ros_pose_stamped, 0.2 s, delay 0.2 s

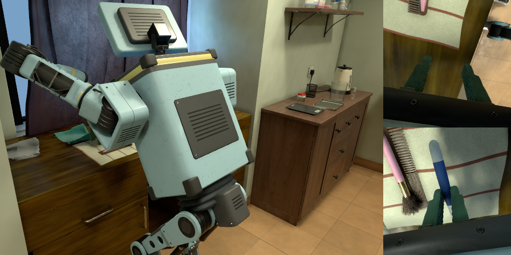R 520 -20 819, 0 0 -100, 100 3 0, 13. L 373 154 874, 1 1 -100, -100 2 -1, 50. Base. Camera -731 745 1399, 63 -69 -36, -73 -69 4
right_pose: {position: {x: 0.5202, y: -0.0199, z: 0.8192}, orientation: {x: 0.696, y: 0.718, z: 0.002, w: 0.001}}
right_gripper: {position: 0.0132}
left_pose: {position: {x: 0.3728, y: 0.1538, z: 0.8739}, orientation: {x: -0.701, y: 0.713, z: 0.000, w: 0.004}}
left_gripper: {position: 0.0501}
base: {forward: 0.0000, left: 0.0000, turn_left: 0.000}

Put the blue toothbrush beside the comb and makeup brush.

right_pose: {position: {x: 0.4752, y: 0.0232, z: 0.8151}, orientation: {x: 0.705, y: 0.709, z: 0.003, w: 0.000}}
right_gripper: {position: 0.0093}
left_pose: {position: {x: 0.3728, y: 0.1540, z: 0.8742}, orientation: {x: -0.701, y: 0.713, z: 0.000, w: 0.004}}
base: {forward: 0.0000, left: 0.0001, turn_left: 0.000}
